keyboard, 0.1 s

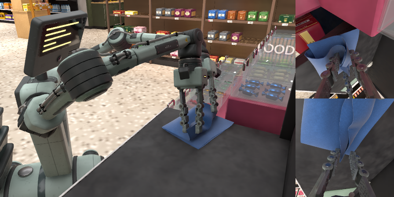R 122 357 597, 3 92 -40, 83 -24 -50, 26. L 192 358 711, 6 72 -69, 75 -49 -45, 26. Camera 1350, 0 41 91, 100 1 0

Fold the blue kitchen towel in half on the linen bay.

L> x1
